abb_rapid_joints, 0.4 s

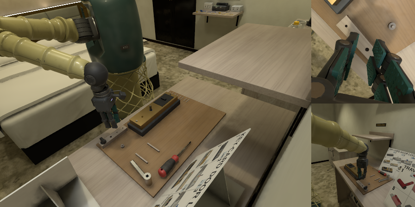R joints 118 48 52 111 -77 -68 -1, 697 -239 110, 0 2 -100, 83 -56 -1, 26. Torso joints 606. Base. Camera 1304 -265 620, -74 29 -61, 42 90 -9
MoveAbsJ [118.2,47.9,52.0,111.0,-77.1,-68.0,-1.3], vmax, fine, tool0;
g_MoveTo 25.6;
Set_torso [605.6];
Set_base [0.0,0.0,0.0];

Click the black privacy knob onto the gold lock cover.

MoveAbsJ [118.8,50.7,47.8,108.3,-78.1,-66.6,23.8], vmax, fine, tool0;
Set_base [0.2,0.0,0.0];
